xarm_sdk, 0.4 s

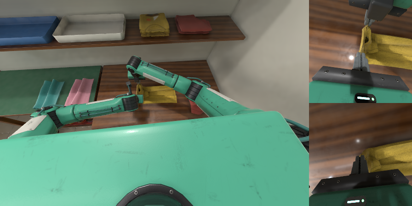R 619 62 860, 20 2 -98, -7 -100 -3, 3. L 490 82 866, 63 -3 -78, -7 -100 -2, 2. Base. Camera 118 -5 1486, 44 -5 -90, -11 -99 0
right.set_servo_cartesian([618.6, 61.6, 860.1, -178.2, -11.2, -4.6])
right.set_gripper_position(21)
left.set_servo_cartesian([489.8, 81.6, 865.5, -178.5, -38.8, -5.2])
left.set_gripper_position(14)
base.move(0.0, 0.0, 0.0)

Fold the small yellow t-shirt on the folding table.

right.set_servo_cartesian([616.3, 33.8, 882.1, -174.8, -12.9, -5.3])
right.set_gripper_position(6)
left.set_servo_cartesian([487.3, 50.0, 888.0, -175.3, -40.8, -7.2])
left.set_gripper_position(6)
